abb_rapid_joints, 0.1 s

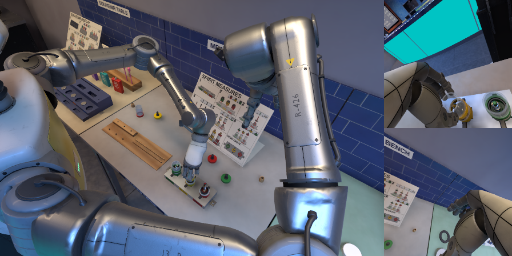R joints 77 63 -36 105 -109 99 -129, 600 -207 500, 0 0 -100, 100 0 0, 104, tips 9 -10 133, 25 112 135, 7 113 135, -11 113 131. L joints 78 30 -92 100 115 -50 -66, 477 -47 109, -1 1 -100, 71 70 0, 33, tips 14 -25 134, 26 -74 135, 7 -73 135, -11 -46 60. Torso joints 869. Base. Camera 226 -494 892, 35 60 -72, 87 -49 1
T_ROB_R: MoveAbsJ [76.7,63.5,-35.9,105.2,-109.3,99.2,-129.3], vmax, fine, tool0;
T_ROB_R: g_MoveTo 103.7;
T_ROB_R: Set_thumb [8.8,-9.9,133.1];
T_ROB_R: Set_index [24.9,112.3,134.9];
T_ROB_R: Set_middle [6.5,112.7,135.3];
T_ROB_R: Set_ring [-11.4,113.1,131.3];
T_ROB_L: MoveAbsJ [78.5,30.2,-91.6,99.9,115.0,-50.4,-66.4], vmax, fine, tool0;
T_ROB_L: g_MoveTo 32.6;
T_ROB_L: Set_thumb [14.4,-25.0,134.0];
T_ROB_L: Set_index [26.3,-74.4,135.3];
T_ROB_L: Set_middle [7.0,-73.1,134.9];
T_ROB_L: Set_ring [-10.8,-46.1,60.4];
Set_torso [868.9];
Set_base [0.0,0.0,0.0];

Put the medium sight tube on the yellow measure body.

T_ROB_L: MoveAbsJ [78.4,29.3,-91.9,99.0,114.9,-50.9,-66.1], vmax, fine, tool0;
T_ROB_L: g_MoveTo 18.0;
T_ROB_L: Set_thumb [14.4,-47.0,128.0];
T_ROB_L: Set_index [24.5,-62.5,132.2];
T_ROB_L: Set_middle [6.5,-63.8,131.8];
T_ROB_L: Set_ring [-10.8,-45.6,60.4];
